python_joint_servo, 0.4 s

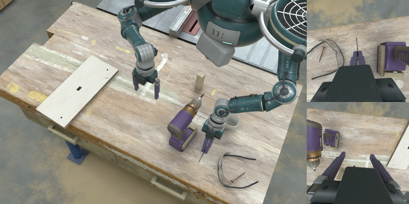R joints 65 45 -63 102 -105 102 -129, 350 -199 251, 0 0 -100, 0 -100 0, 80. L joints 57 25 -98 85 37 -60 76, 389 95 74, 37 -2 -93, -5 -100 0, 3. Torso joints 778. Camera 994 187 1300, -49 -27 -83, -47 88 -1
right.servo_j([1.140, 0.787, -1.104, 1.775, -1.838, 1.774, -2.251])
right.gripper.move(0.080)
left.servo_j([0.998, 0.438, -1.705, 1.490, 0.649, -1.053, 1.326])
left.gripper.move(0.003)
torso.move(0.778)

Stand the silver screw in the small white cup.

left.servo_j([1.045, 0.469, -1.680, 1.534, 0.852, -1.135, 1.221])
left.gripper.move(0.000)
